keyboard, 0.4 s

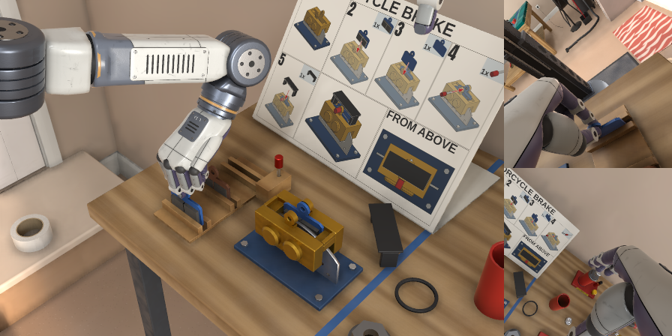R 177 235 502, 0 100 0, 68 0 74, 96, tips 15 -12 123, 21 106 124, 4 106 125, -13 107 122, -28 104 102. L -116 631 688, -3 100 -3, 70 4 71, 0, tips 18 -40 124, 20 -50 125, 6 -44 65, -10 -41 58, -21 -40 53. Camera 1554, -1 65 76, 100 2 0

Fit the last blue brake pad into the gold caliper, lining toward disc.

L> r5 w1 middle 0 -1 0 ring -1 -1 -1 little 0 -1 -1
